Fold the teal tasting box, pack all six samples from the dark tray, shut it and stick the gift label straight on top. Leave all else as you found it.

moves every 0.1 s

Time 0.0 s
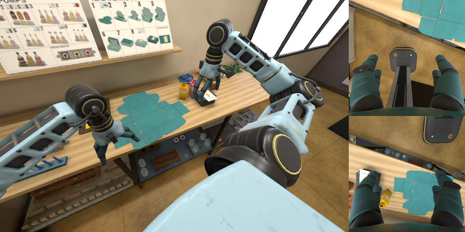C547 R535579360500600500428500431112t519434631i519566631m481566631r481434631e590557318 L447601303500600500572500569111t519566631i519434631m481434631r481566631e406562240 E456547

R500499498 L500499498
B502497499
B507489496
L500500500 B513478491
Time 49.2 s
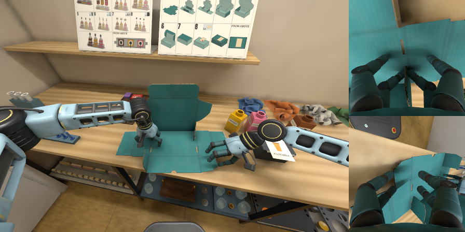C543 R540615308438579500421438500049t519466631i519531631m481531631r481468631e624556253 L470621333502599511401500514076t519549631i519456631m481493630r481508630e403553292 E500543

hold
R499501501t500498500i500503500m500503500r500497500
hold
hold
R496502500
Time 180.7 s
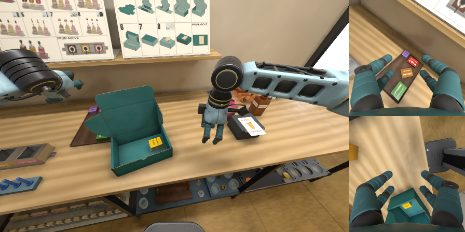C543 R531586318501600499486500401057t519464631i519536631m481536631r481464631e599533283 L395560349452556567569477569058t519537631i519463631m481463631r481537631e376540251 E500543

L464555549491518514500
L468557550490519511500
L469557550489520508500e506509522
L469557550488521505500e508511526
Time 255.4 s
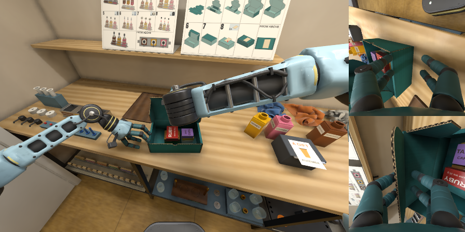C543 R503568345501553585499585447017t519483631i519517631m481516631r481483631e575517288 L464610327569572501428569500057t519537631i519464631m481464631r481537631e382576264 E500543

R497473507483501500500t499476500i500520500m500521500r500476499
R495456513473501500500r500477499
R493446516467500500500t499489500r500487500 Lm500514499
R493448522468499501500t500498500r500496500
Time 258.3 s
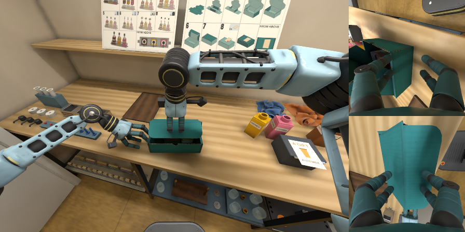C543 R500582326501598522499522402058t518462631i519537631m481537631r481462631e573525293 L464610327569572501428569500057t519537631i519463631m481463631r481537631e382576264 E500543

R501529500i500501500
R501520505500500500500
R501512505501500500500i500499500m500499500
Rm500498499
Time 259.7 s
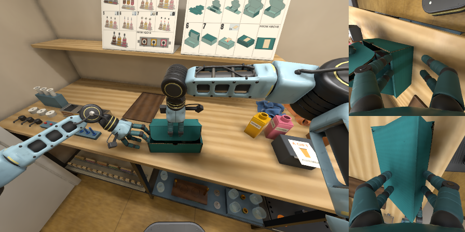C543 R501591331501598520499520402060t518462631i519539631m481539631r481462631e572530297 L464610327569572501428569500057t519537631i519463631m481463631r481537631e382576265 E500543

R500514501
R500512499i500495500m500494500
R501512499
R501512500502500500500i500495500m500494501
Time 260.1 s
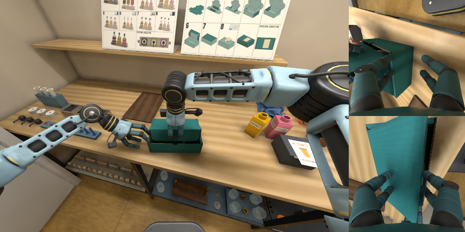C543 R501595331501598520499520402059t518462631i519538631m481537631r481462631e572532297 L464610327569572501427569500057t519537631i519463631m481463631r481537631e382576265 E500543

R500511500504500500500e501498499
R500510499506500500500 Li500518499
R500508499507500500500i500495499
R500507497506500500500
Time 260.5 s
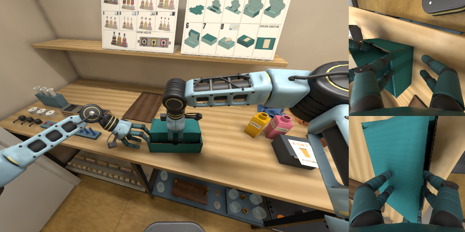C543 R501598330501597525499525403058t518462631i519537631m481537632r481462631e573532297 L464610327569572501428569500057t519537631i519463631m481463631r481537631e382576265 E500543

R500503486502500500500
R500500474497500500500m500496499r500501500
R500501468490500500500i500497500
R500505470486500500500t500503500i500499500m500498499 Li500519498
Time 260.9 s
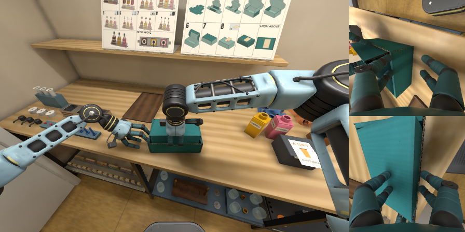C543 R500599324500597524499524403056t518461631i519534631m481533631r481460631e574531296 L464610327569572500428569500058t519537631i519463631m481463631r481537631e382576264 E500543

R501511479485500500500i500503500m500503500r500504500
R500513488487500500500t500503500m500504500r500504500
R500514494r500504500
R500513497t500502500r500504500e498504502
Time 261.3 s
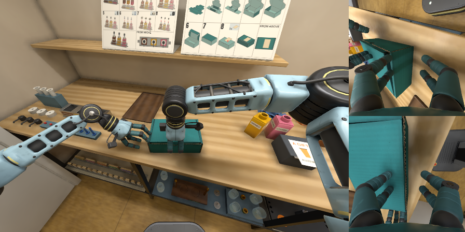C543 R500602318500599510499510401056t518463631i519536631m481536631r481462631e574534297 L464610327569572500428569500057t519537631i519463631m481463631r481537631e382576264 E500543

hold
Rt500500501m500501500
R501502500t500499500
hold
Rt500499500
hold
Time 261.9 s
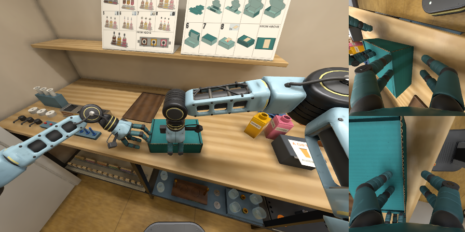C543 R500604317500600509499509400057t518463631i519536631m481537631r481464631e574535298 L464610327569572500428569500057t519537631i519463631m481463631r481537631e382576264 E500543

R506492502500505502500t500512500i500488500m500488500r500512500 L501507499t500504500i500515499m500511500r500503500
R514476506503513507500 L501502499i500514499m500510500
R526467511505524513500t500512500i500488500m500488500r500512500 L501497499m500509500
R537469515507535519500t500507498i500490498m500490498r500510498 L502492499i500513499
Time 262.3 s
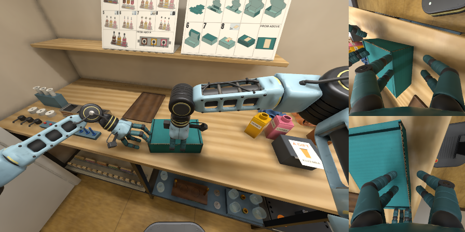C543 R504599319495599512486511402036t518474631i519526631m481527631r481475631e580533294 L464610326568573500427568500060t519540631i519464631m481464631r481540631e382576264 E500543

R545478517507542524500t500520493i500471489m500471489r500530488e567501465 L502488499i500511499m500507499
R549484518506545527500t500505499i500493499m500492498r500508498 L501485499i500506499m500504499
R550487518503545529500t500514496i500480493m500480492r500520492 L501483498i500496500m500495500
R550488518501544531500t500491504i500513505m500512505r500486505 L501483499i500488501m500491500
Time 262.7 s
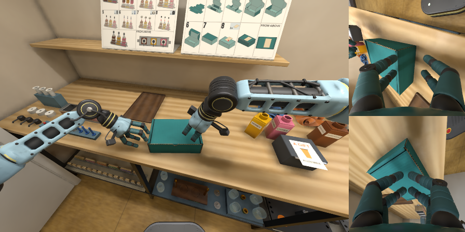C543 R519592325476593526439506421007t518486628i519510627m481510626r481492626e603535281 L464605326567574500426567500051t519541631i519473631m481470631r481540631e382575264 E500543

R549489518498543533500 L501483499i500487501m500490501
R549489519496542535500 L501484500i500490500m500493500
R549488519494540537500 L501484499
R549488519492538538500 L501484499
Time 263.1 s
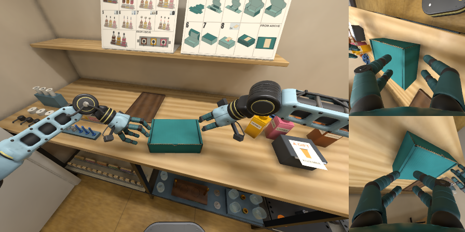C543 R534588332457581540412473460026t518479631i519521631m481520631r481480630e619545264 L464600326567574500426567500063t519541631i519461631m481460631r481540631e382573266 E500543

R549488519490536539500 L501484499
R549489519489534541500 L500484499
R549489519487531542500 L500484500
R549489519485529543500 L500484499
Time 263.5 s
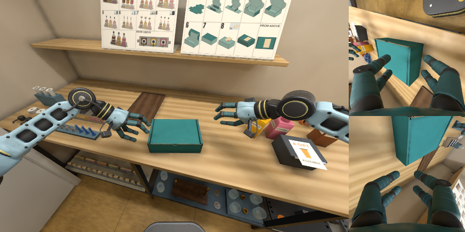C543 R550584339441563551427432499027t518478631i519522631m481521631r481479631e625553247 L464595326567575500425567500064t519541631i519460631m481460631r481540631e382572267 E500543

R545489518486525540500 L501485499
R538491515488519534500 L501488499
R526494511491513524500 L500492499
R514497506495507514500
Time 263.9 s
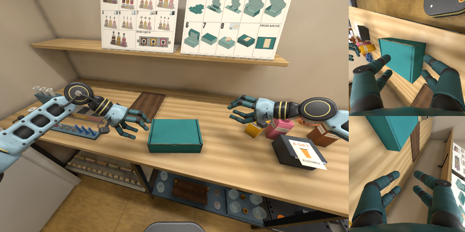C543 R563580344432545559463411526027t518478631i519522631m481521631r481479631e626556240 L464590326567575500425567500064t519541631i519460631m481460631r481540631e383571268 E500543

R505498502
hold
hold
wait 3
R499499498 L499500500
